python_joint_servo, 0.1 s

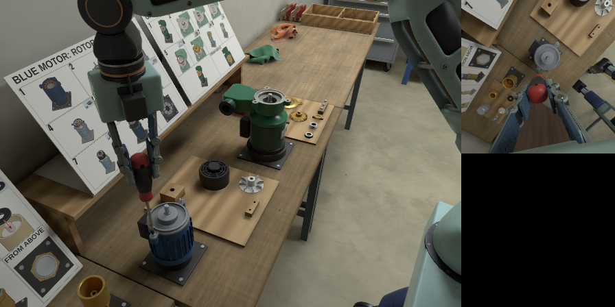R joints 2 37 38 73 -22 76 -114, 562 203 312, 1 1 -100, -52 -86 -1, 31. Torso joints 379. Camera 167 527 719, 43 -67 -61, -84 -54 -1
arm.servo_j([0.041, 0.643, 0.667, 1.281, -0.389, 1.333, -1.987])
arm.gripper.move(0.031)
torso.move(0.379)

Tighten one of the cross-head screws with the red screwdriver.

arm.servo_j([-0.032, 0.624, 0.548, 1.278, -0.323, 1.322, -1.503])
arm.gripper.move(0.000)
